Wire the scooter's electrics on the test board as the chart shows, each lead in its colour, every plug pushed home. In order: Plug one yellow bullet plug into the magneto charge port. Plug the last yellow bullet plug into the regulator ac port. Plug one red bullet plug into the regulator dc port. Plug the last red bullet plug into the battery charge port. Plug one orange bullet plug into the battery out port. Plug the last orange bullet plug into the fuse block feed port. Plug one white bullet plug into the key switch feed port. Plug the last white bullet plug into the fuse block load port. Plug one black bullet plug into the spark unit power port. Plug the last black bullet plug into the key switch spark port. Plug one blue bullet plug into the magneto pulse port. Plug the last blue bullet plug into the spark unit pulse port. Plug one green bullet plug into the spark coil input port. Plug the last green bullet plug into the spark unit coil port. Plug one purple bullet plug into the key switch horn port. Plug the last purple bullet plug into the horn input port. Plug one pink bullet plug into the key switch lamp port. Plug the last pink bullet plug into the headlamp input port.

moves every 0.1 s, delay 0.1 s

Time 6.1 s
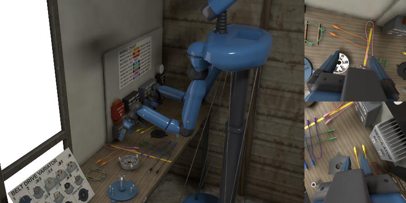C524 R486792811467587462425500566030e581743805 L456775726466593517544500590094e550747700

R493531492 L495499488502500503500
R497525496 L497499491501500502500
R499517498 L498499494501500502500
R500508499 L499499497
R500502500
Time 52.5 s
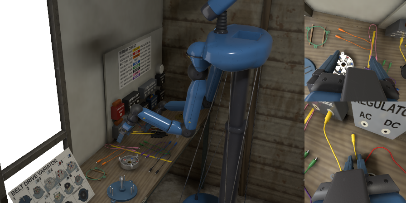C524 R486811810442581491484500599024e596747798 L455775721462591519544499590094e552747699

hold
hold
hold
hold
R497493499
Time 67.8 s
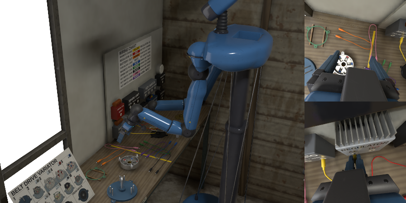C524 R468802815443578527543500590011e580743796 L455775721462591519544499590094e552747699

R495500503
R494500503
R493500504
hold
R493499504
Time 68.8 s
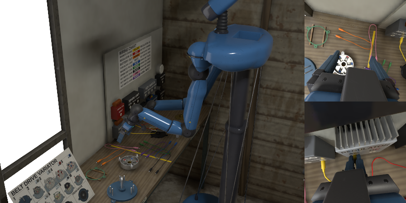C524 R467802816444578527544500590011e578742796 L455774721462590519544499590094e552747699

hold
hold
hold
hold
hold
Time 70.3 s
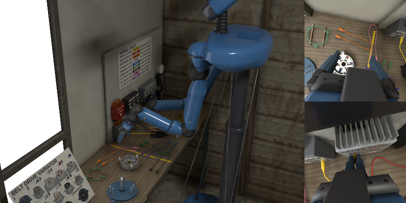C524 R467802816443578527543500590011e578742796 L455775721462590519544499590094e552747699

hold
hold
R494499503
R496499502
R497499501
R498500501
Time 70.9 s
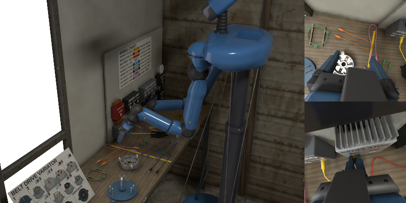C524 R467802816443578527543500590011e579743796 L455775721462591519544499590094e552747699

R500499500
R501499500
hold
hold
hold
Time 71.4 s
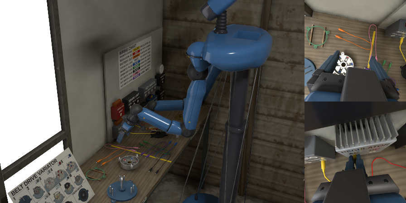C524 R467802816442577528543500590011e579743796 L454775721462591519544499590094e552747699

hold
hold
R501500499500500500517
hold
hold
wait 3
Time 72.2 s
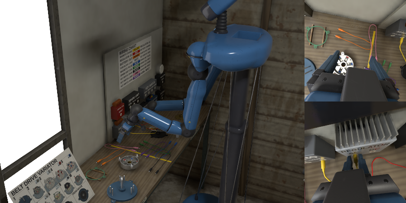C524 R467802816442577528543500590028e580743796 L455775721462591519544499590094e552747699

hold
hold
R505493498
R512486496500501500500
R519482496500503499500
R522480498500506499500
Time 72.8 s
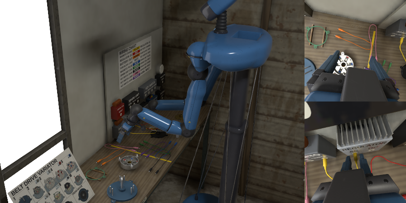C524 R470798815443577528545500590028e585745795 L454775721462591519544499590094e552747699

R521482502500511499500
R518487506499515498500
R515491509499517498500
R513494510499517498500
R512495510499517498500
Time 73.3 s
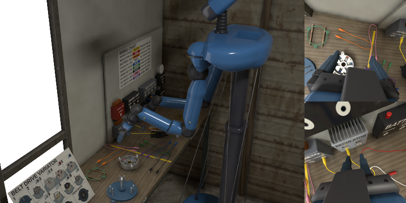C524 R481790817453579540565500576028e588745794 L455775721462591519544499590094e552747699

R512496509499517498500
R513497509498517498500
R514498509498517498500
R514498509499516499500
R515499508499516499500
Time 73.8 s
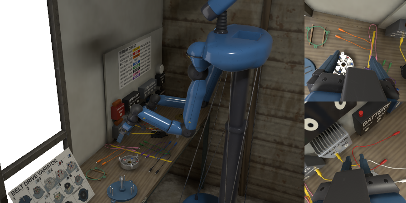C524 R488789822471582550586499551028e585745794 L455775721462591519544499590094e552747699

R515500508498517499500
R515501508498517499500
R516501508499517499500
R516502508499517500500
R515503507498516500500
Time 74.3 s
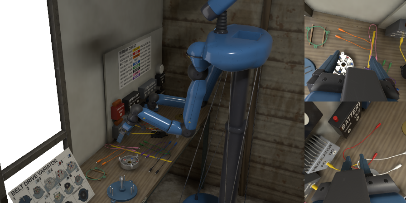C524 R496789827489583554598499521028e583744795 L455775721462591519544499590094e552747699

R515503507498516500500
R515504508499517500500
R514505507499517500500
R514505507498516500500
R514506507498516500500
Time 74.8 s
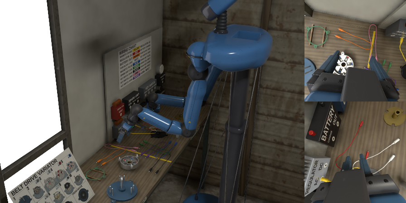C524 R504791831505585553599500490028e581743796 L455775721462591519544499590094e552747699

R514507507499517500500
R513508507499517500500
R511508506499515500500
R510508506499512500500
R508507504499509500500
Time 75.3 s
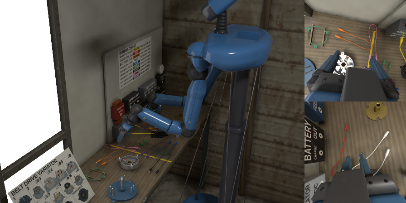C524 R511796835520586547592500460028e579742798 L455775721462591519544499590094e552747699

R505505503500507500500
hold
R501500500
hold
hold
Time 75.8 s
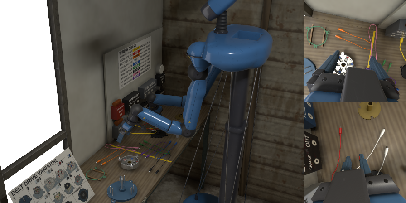C524 R513797836524586544588500453028e578742799 L455775721462591519544499590094e552747699

hold
R503505499500500500493
R506510498
R508515497499500501500
R509519497
R507521499500500500504
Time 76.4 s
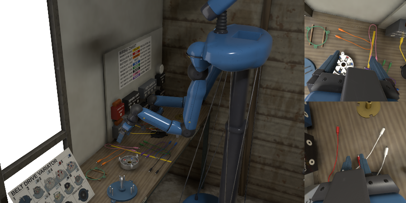C524 R516803835524587544588500453021e581743798 L455775721462591519544499590094e552747699

R504521500500500500500
R502516500
R501511500
R500506500
hold
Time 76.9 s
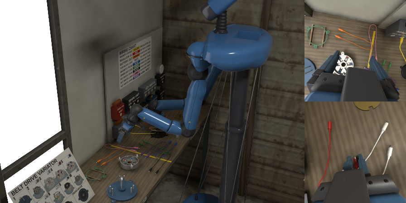C524 R518812835524587544588500453021e581743798 L455775721462591519544499590094e552747699

hold
hold
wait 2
R500501500
hold
R500501500
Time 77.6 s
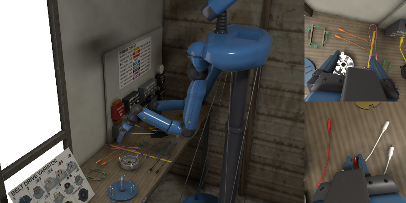C524 R518812835524587544588500453021e581743798 L455775721462591519544499590094e552747699

hold
R500501500
hold
R500501500
hold
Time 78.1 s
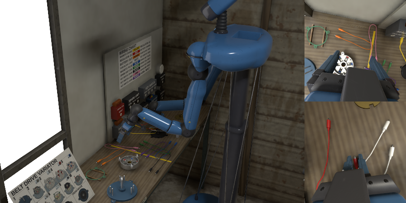C524 R517813835524587544588500453021e581743798 L455775721462591519544499590094e552747699

R500501500
hold
R500500500
hold
hold
hold
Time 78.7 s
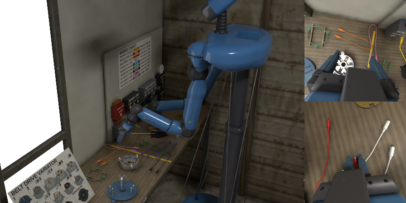C524 R517813835524587544588500453021e581743798 L455775721462591519544499590094e552747699

hold
hold
R499500498
R498499497
R497499495
R497499494
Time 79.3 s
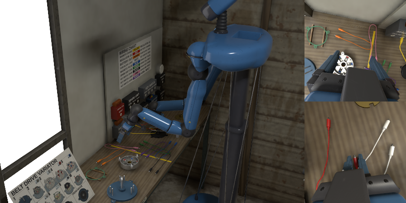C524 R517813834524587544588500453021e580743798 L455775721462591519544499590094e552747699

R497500495
R498500496
hold
hold
hold
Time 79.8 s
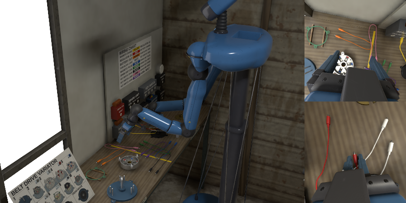C524 R516813832524587544588500453021e579743798 L455775721462591519544499590094e552747699

hold
hold
R500500500500500500479
hold
hold
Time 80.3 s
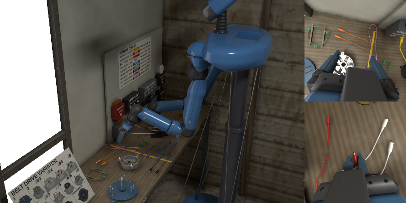C524 R516813832524587544588500453021e579743798 L455775721462591519544499590094e552747699

hold
hold
hold
R499493500500498500500
R499487501500495500500
R498485501500492500500
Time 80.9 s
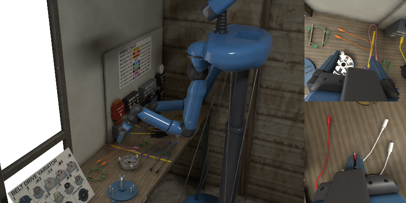C524 R515811832522587544589500455011e581743797 L455775721462591519544499590094e552747699

R496487502500490500500
R494489502500489500500
R492490501500488500500
R490492501501487500500
R489493501501487500500
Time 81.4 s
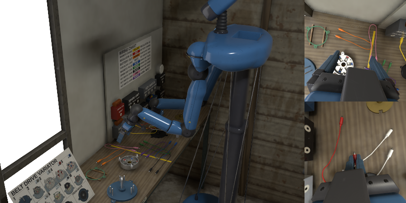C524 R512804833513587548597500474011e584744797 L455775721462591519544499590094e552747699

R488493500500488500500
R488494499500488500500
R487495499500487500500
R487496499500487500500
R487497499500487501500
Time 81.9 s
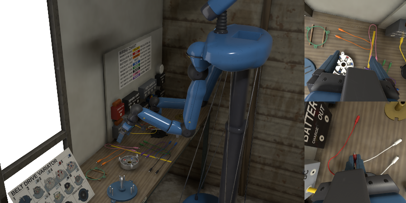C524 R505801833501587550600500498011e584744797 L455775721462591519544499590094e552747699

R487498499500487501500
R488498499500488500500
R488498498500488500500
R489499498500487500500
R490500497500487500500
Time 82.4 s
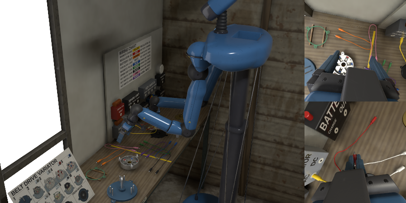C524 R498800832489587549597500523011e585744796 L455775721462591519544499590094e552747699

R490500497500487500500
R491499497500487500500
R491499496500488501500
R491500496500488501500
R491500496500487500500
